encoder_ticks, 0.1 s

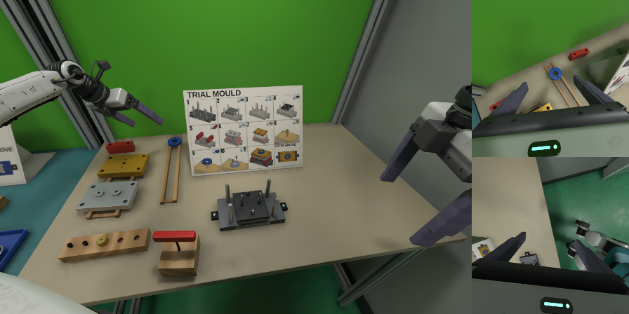R joints 111 38 -96 97 -72 95 -41, 461 -171 221, 0 0 -100, -99 -16 0, 128. L joints 86 73 -83 62 -78 58 -4, 604 579 153, 59 -11 -80, 11 -97 22, 121. Torso joints 379. Base. Camera 149 32 508, 71 29 -64, 38 -93 0
3314,2479,959,3148,1224,3134,1585,128,3024,2876,1107,2754,1165,2710,1999,121,379,0,0,2048

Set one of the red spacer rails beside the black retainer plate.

3314,2479,959,3148,1224,3134,1586,128,3022,2880,1104,2758,1155,2703,2014,121,379,0,0,2048
